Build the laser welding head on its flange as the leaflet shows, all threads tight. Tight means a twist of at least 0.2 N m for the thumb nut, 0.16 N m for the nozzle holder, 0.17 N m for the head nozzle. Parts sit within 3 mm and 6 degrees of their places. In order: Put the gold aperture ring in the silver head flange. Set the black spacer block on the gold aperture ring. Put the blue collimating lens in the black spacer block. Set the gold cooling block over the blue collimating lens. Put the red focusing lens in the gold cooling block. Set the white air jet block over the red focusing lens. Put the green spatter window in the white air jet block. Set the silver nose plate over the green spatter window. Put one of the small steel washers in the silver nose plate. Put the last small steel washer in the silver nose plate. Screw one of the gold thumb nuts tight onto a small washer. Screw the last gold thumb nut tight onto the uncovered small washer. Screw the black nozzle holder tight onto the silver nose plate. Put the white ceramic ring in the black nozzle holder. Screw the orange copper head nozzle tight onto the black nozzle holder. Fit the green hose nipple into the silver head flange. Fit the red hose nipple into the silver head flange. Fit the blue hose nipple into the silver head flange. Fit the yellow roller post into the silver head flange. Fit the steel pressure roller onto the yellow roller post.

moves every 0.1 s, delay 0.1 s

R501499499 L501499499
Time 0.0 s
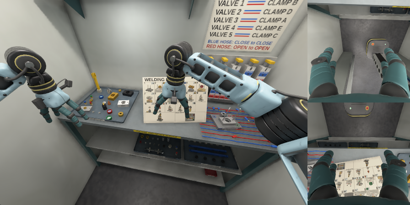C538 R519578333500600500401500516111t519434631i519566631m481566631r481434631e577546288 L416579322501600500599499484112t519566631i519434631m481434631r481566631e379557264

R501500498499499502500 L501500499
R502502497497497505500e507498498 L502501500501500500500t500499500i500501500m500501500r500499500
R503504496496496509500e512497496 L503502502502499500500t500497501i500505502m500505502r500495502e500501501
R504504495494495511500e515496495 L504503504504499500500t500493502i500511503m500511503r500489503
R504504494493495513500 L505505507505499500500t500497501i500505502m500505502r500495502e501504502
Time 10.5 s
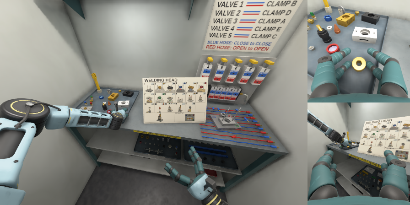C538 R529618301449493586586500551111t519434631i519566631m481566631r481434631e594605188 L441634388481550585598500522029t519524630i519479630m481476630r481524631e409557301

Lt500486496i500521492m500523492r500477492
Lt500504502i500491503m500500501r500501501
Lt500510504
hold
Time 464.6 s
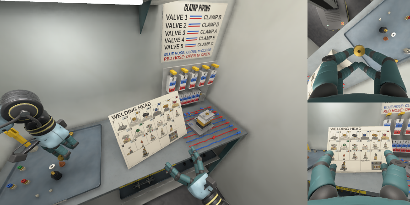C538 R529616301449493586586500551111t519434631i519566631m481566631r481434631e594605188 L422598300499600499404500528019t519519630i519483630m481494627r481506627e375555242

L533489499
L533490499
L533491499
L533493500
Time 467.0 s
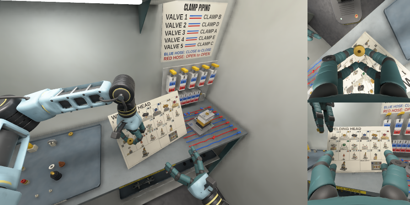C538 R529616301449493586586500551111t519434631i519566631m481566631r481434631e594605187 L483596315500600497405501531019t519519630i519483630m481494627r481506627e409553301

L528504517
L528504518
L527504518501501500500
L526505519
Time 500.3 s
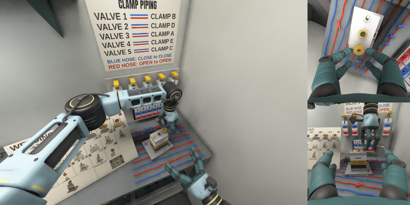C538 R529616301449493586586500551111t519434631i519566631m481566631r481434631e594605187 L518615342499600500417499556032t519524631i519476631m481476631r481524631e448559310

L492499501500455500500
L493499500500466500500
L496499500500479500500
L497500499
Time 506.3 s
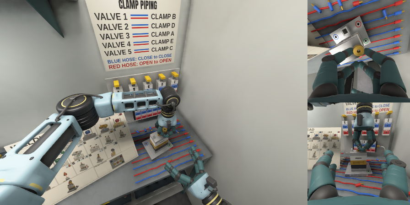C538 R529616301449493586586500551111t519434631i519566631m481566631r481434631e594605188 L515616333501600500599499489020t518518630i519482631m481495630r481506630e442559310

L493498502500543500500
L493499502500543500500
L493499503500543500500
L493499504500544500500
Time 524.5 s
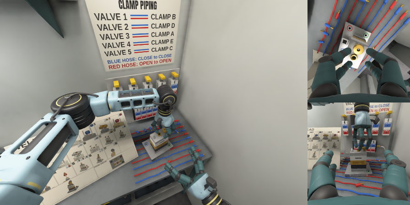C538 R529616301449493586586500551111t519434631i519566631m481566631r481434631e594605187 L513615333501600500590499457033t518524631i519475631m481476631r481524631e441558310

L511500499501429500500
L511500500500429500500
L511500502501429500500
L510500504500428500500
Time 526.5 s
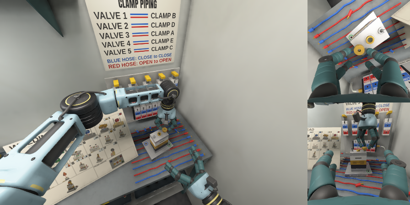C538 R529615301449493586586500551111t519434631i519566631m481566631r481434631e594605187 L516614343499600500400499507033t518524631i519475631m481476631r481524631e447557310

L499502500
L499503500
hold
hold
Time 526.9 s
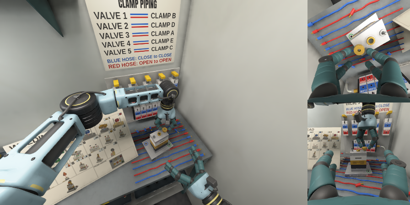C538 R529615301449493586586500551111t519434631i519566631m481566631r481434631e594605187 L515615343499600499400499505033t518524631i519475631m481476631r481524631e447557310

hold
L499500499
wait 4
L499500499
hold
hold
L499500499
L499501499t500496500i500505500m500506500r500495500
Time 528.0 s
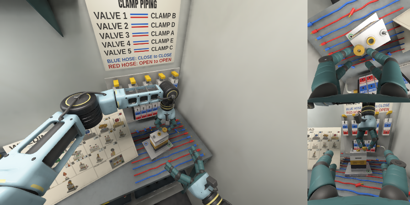C538 R529615301449493586586500551111t519434631i519566631m481566631r481434631e594605187 L515615343499600500400499505033t518524631i519475631m481476631r481524631e447557310

hold
Lt500496500i500506500r500495500
Lt500496500i500506500m500506500r500495500
Lt500496500i500506500m500506500r500495500
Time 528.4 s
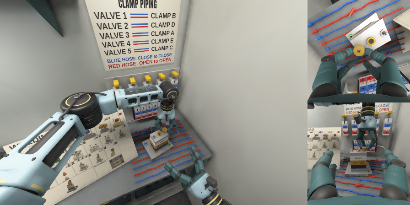C538 R529615301449493586586500551111t519434631i519566631m481566631r481434631e594605187 L515616343499600500400499505023t518520631i519480632m481482631r481519631e446557310

Lt500501500i500500499m500506500r500495500
Li500500499m500506500r500495500
Lm500506500r500495500
Lm500506500r500495500
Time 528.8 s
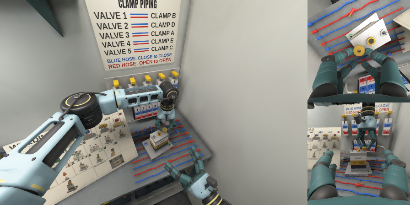C538 R529615301449493586586500551111t519434631i519566631m481566631r481434631e594605187 L515616343499600499400499505025t518521631i519480631m481490631r481512631e446557310

Lm500506500r500495500
Lm500505500r500495500
Lr500495500
Lt500499500i500502499m500502499r500499499
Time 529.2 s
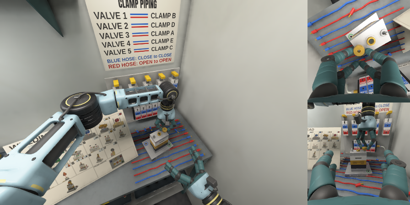C538 R529615301449493586586500551111t519434631i519566631m481566631r481434631e594605187 L515616343499600500400499505023t518520631i519481631m481495631r481508631e446557310

Lt500495499i500508498m500507496r500494497
Lt500492497i500513496m500513493r500489494
Lt500491497i500515495m500515492r500486493
Lm500514493
Li500515495
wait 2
L500499499500504500500
L500499499500509500500
L502499498500517500500
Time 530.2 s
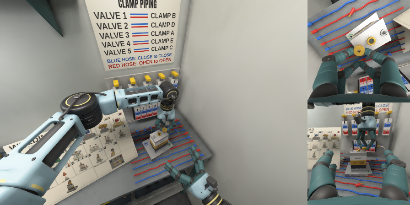C538 R529615301449493586586500551111t519434631i519566631m481566631r481434631e594605187 L515616343499600500400499507020t518519630i519482631m481496630r481507630e447557310

L503499498500523500500
L504499498500531500500
L505499497500537500500
L505499496500541500500
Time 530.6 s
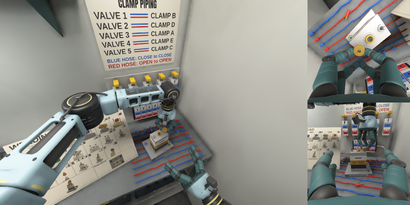C538 R529615301449493586586500551111t519434631i519566631m481566631r481434631e594605187 L517616343499600500405499532020t518519630i519482631m481496630r481507630e448557310

L505499495500542500500
L504499494500543499500
L504499494500543499500
L503499493500544500500
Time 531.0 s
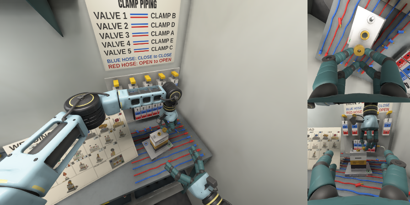C538 R529615301449493586586500551111t519434631i519566631m481566631r481434631e594605187 L519616342499600500429499570020t518519630i519482631m481496630r481507630e449558310

L502499493500544500500
L501499492500543500500
L500499492500543500500
L500499492500543500500t500495499i500510497m500510496r500490496
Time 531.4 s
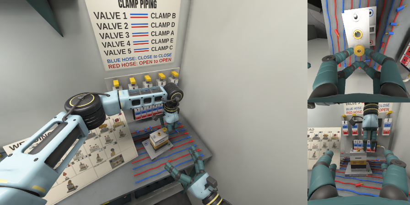C538 R529615301449493586586500551111t519434631i519566631m481566631r481434631e594605187 L520616340499600501469499595020t518519630i519482631m481496630r481507630e449558310

L499499492500544500500t500497500i500506498m500506498r500494498
L498499492500544500500
L497499492500543500500i500507497m500507496r500493497
L497499492500543500500i500507498m500506497r500493497
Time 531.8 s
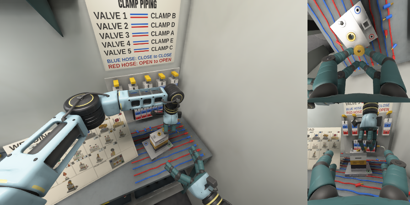C538 R529615301449493586586500551111t519434631i519566631m481566631r481434631e594605187 L520616337500600501515499599021t518519631i519482631m481496631r481508631e448558310

L497499492500543500500m500507497
L496499492500544500500t500495498i500509497m500509496r500491496
L495499493500544500500t500494498i500511496m500510495r500490495
L494499494500543500500t500493498i500512496m500511495r500488495
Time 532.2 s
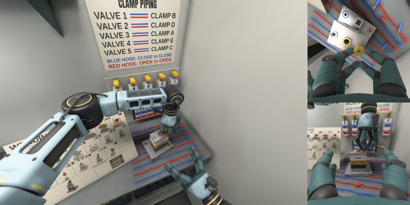C538 R529615301449493586586500551111t519434631i519566631m481566631r481434631e594605187 L519616335500600501563499578021t518519631i519482631m481496631r481508631e447558310

L494499494500543500500t500492497i500514495m500513493r500487494
L493499495500543500500i500515494m500514492r500486493
L492499495500544500500t500492497
L492499496500544500500
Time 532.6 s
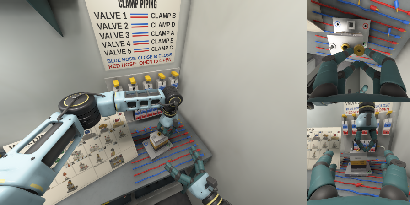C538 R529615301449493586586500551111t519434631i519566631m481566631r481434631e594605187 L518616333500600501589499546020t518519630i519482631m481496631r481507631e444558310

L492499497500544500500m500514493
L493499498500543500500
L493499499500543500500
L493498500500543500500
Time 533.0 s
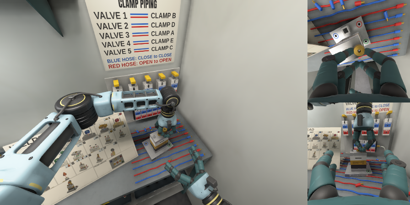C538 R529615301449493586586500551111t519434631i519566631m481566631r481434631e594605187 L515616333501600500600499495020t518519630i519483631m481496631r481507631e442558310

L493498501500544500500t500495499i500510497m500510496r500491496
L493498501500544500500t500498499i500506498m500506497r500494497
L493498502500543500500t500497499i500508497m500508496r500493497
L494499503500543500500t500495499i500510496m500509495r500491496
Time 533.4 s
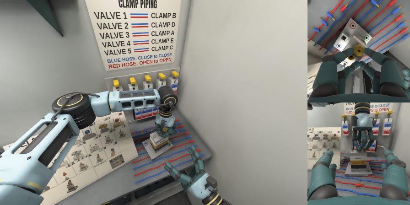C538 R529615301449493586586500551111t519434631i519566631m481566631r481434631e594605187 L513616333501600500589499455021t518519630i519482631m481496631r481508631e440558310

L494499504500543500500t500497499i500507497m500506497r500494497
L495499505500544500500
L496499505500544500500
L496499506500544500500t500496499i501509497m500508496r500492497
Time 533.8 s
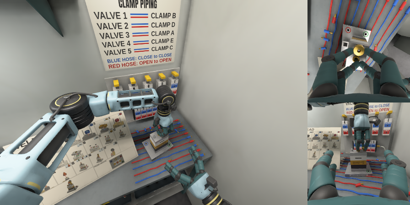C538 R529615301449493586586500551111t519434631i519566631m481566631r481434631e594605187 L511616335501600499560499420021t519519630i519482631m481496631r481508631e439558310

L497499506500544500500t500495499i501510497m500509496r500491496
L498499506500543500500t500494498i501512496m500511495r500489495
L499499506500543499500t500493498i501513496m500512494r500488495
L500499506500543499500t500492498i501514495m500513493r500486494
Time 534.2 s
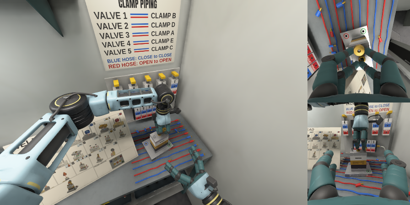C538 R529615301449493586586500551111t519434631i519566631m481566631r481434631e594605187 L510616337500600499517499401021t519519630i519482630m481496631r481508631e439558310

L500499506501544499500i501515495m500514493
L501499506501544500500i501514495
L502499505501543500500t500492497i501514494r500486493
L502499504500539500500i501514494
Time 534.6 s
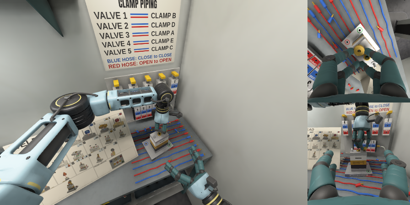C538 R529615301449493586586500551111t519434631i519566631m481566631r481434631e594605187 L510616339500600499470499405020t519519631i519483631m481496631r481507631e440558310

L502499503500534500500
L502499502500527500500
L501499501500521500500
Lt500495499i501510497m500510496r500490496
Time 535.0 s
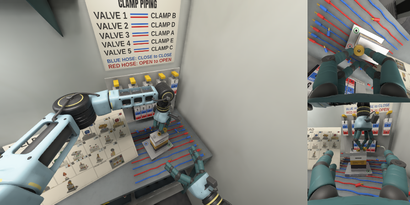C538 R529615301449493586586500551111t519434631i519566631m481566631r481434631e594605187 L511616341500600499436499423020t519519630i519482630m481496631r481507631e441558310

L500499499500507500500t500497499i501509497m500508496r500492496
Lt500496499i501511497m500510495r500490496
Lt500494498i501512496m500511494r500489495
Lt500493498i501514495m500513493r500487494
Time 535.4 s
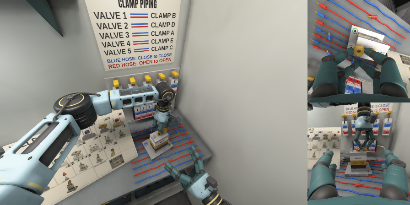C538 R529615301449493586586500551111t519434631i519566631m481566631r481434631e594605187 L511616341500600499432499427021t519519630i519482631m481496631r481508631e442558310

Lt500492497i501515494m500514492r500486493
Lt500494498i501512496m500510495r500489495
Lt500498500i500504499m500503499r500496499
Lt500502500i500499500m500499500r500501500
Lt500504500i500497500m500497500r500503500
Lt500505500i500495500m500495500r500505500
Lt500508501i500491500m500482500r500515500
Lt500503500i500494500
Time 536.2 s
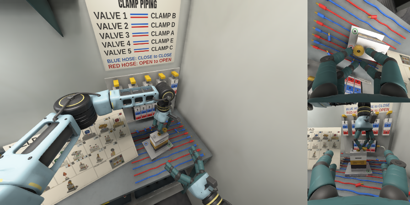C538 R529615301449493586586500551111t519434631i519566631m481566631r481434631e594605187 L511616341500600499432499427032t519524631i519476631m481489631r481514631e442558310

L499500500t500500501i500499500m500486500
Lt500498500
hold
hold
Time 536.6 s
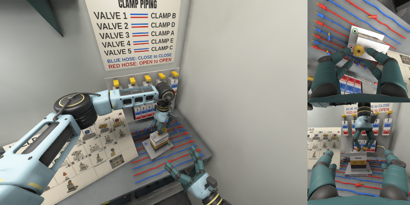C538 R529615301449493586586500551111t519434631i519566631m481566631r481434631e594605187 L511616341500600499432499427033t519525631i519475631m481476631r481524631e442558310

L499498499
L499496499500499500500
L499496498501493500500
L498497497501485500500
L497498495500473500500
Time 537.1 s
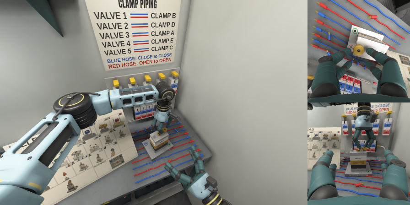C538 R529615301449493586586500551111t519434631i519566631m481566631r481434631e594605187 L511615341499600499439499421033t519524631i519475631m481476631r481524631e441558310

L496499494500462500500
L496499492500450499500
L497499490500440500500e494497500
L498499488500433500500
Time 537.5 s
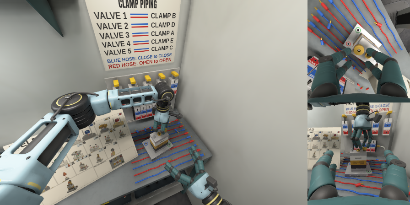C538 R529615301449493586586500551111t519434631i519566631m481566631r481434631e594605187 L510615339500600499479499402033t519524631i519475631m481476631r481524631e440557310

L500499487500430500500
L503499487500429500500
L505500488500429500500
L506500490500429500500
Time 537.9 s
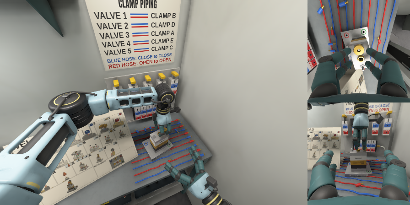C538 R529615301449493586586500551111t519434631i519566631m481566631r481434631e594605187 L511614335501600500560499420033t519524631i519475631m481476631r481524631e439557310

L508500491500428500500
L509499493500428500500
L510499495500428500500
L510499498500428500500
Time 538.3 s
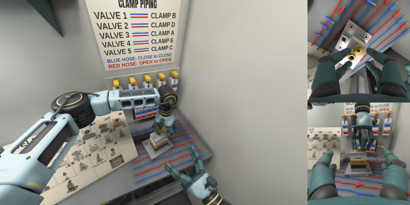C538 R529615301449493586586500551111t519434631i519566631m481566631r481434631e594605187 L515614333501600500599500485033t519524631i519475631m481476631r481524631e441557310

L511500499501429500500
L510500501501429500500
L510500504501429500500
L508499506500428499500
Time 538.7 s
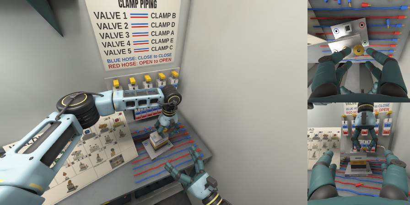C538 R529615301449493586586500551111t519434631i519566631m481566631r481434631e594605187 L518615334500600501582500558033t519524631i519475631m481476631r481524631e445557310

L506498508500428499500
L505498509500428499500
L503499509500429500500
L502499510500429500500
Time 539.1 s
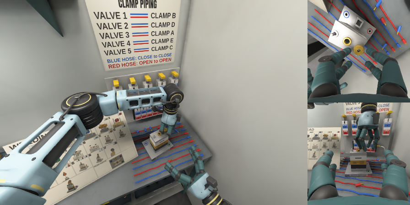C538 R529615301449493586586500551111t519434631i519566631m481566631r481434631e594605187 L520614337500600501518500598033t519524631i519475631m481476631r481524631e448557310

L500499510501429500500
L497499510501428500500e503496500
L494500510501428500500
L492500509500428500500
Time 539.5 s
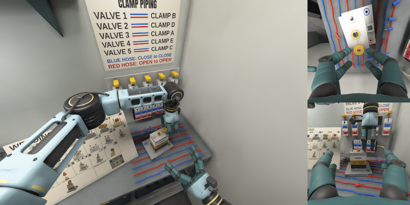C538 R529616301449493586586500551111t519434631i519566631m481566631r481434631e594605187 L520615340499600501452499588033t519524631i519475631m481476631r481524631e449557310

L490500507500430500500
L490500505500436500500
L491500504500444500500
L492500502500455500500
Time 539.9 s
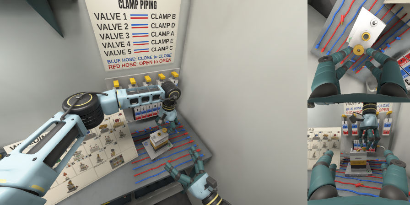C538 R529616301449493586586500551111t519434631i519566631m481566631r481434631e594605187 L516615343499600500404499529033t519524631i519475631m481476631r481524631e447557310

L494500501500466500500
L496499500500479500500
L497500499
L498501499
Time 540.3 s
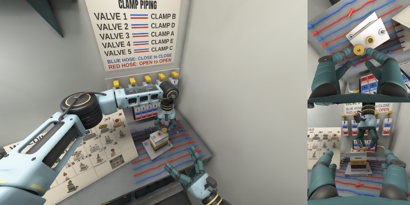C538 R529616301449493586586500551111t519434631i519566631m481566631r481434631e594605187 L515615343499600500400499506033t519524631i519475631m481476631r481524631e446557310

L499503499
L499503499
hold
hold
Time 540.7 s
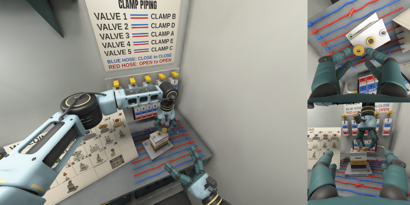C538 R529616301449493586586500551111t519434631i519566631m481566631r481434631e594605187 L515616343499600500400499505033t519524631i519475631m481476631r481524631e446558310

hold
L500500499
L500501499t500495500i500505500m500506500r500494500
hold
Lt500495500i500505500
Lt500495500i500505500m500506500r500494500
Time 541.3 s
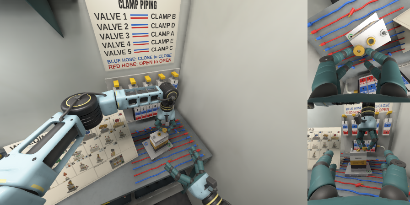C538 R529616301449493586586500551111t519434631i519566631m481566631r481434631e594605187 L515617343499600500400499505025t519520631i519479631m481480631r481520631e447558310

Lt500499500i500505500m500506500r500494500
Li500501500m500506500
Lt500501500m500506500r500494500
Lm500506500r500494500
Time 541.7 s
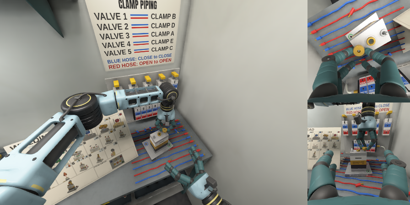C538 R529616301449493586586500551111t519434631i519566631m481566631r481434631e594605187 L515617343499600500400499505023t519520631i519480632m481486631r481514631e447558310

Lm500506500r500494500
Lm500506500r500494500
Lt500498499i500502499
Lt500491497i500513496m500510495r500490495
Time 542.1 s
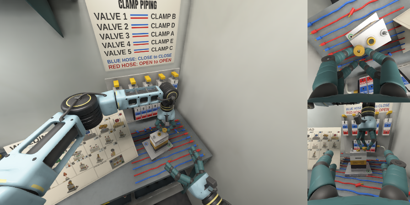C538 R529616301449493586586500551111t519434631i519566631m481566631r481434631e594605187 L515617343499600500400499505024t519520632i519480632m481493632r481507631e447558310

Lt500484494i500523490m500519488r500481488
Lt500480492i500530486m500526483r500474483
Lm500524484r500476484
Lm500524484r500476484
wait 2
L500499499500503500500
L501499499500508500500
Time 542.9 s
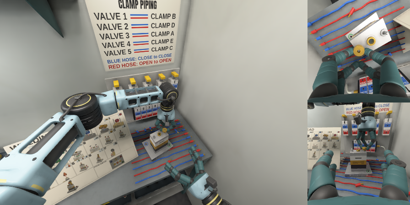C538 R529616301449493586586500551111t519434631i519566631m481566631r481434631e594605187 L515617343499600500400499507019t519518631i519482631m481495630r481505630e447558310

L502499498500514500500
L502499498500519500500
L503499498500523500500
L503499498500524500500
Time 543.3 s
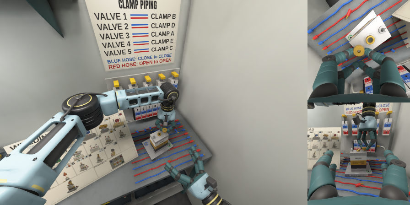C538 R529616301449493586586500551111t519434631i519566631m481566631r481434631e594605187 L516617343499600500403499524019t519518631i519483631m481495630r481505630e447558310

L503499497500525500500
L503499497500525499500
L503499497500525499500
L503499497500525500500
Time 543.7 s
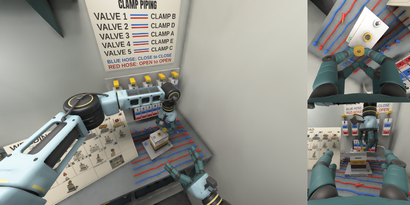C538 R529616301449493586586500551111t519434631i519566631m481566631r481434631e594605187 L518617342499600500414499552019t519518631i519483631m481495630r481505630e448558310

L503499497500525500500
L503499497500525500500
L502499496500525500500
L502499496500525500500
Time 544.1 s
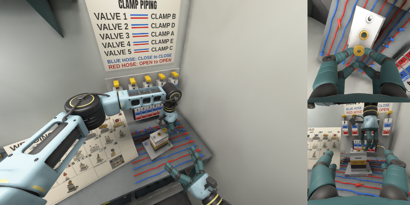C538 R529616301449493586586500551111t519434631i519566631m481566631r481434631e594605187 L519617342499600500431499573019t519518631i519483631m481495630r481505630e449558310

L502499496500525500500
L502499496500525500500
L501499496500525500500
L501499495500525500500
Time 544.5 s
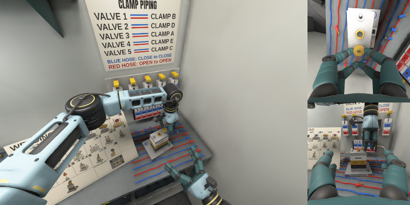C538 R529616301449493586586500551111t519434631i519566631m481566631r481434631e594605187 L520617341499600500450499587019t519518630i519482631m481495630r481505630e449558310

L501499495500525500500
L501499495500525500500
L500499495500525500500
L500499495501525500500
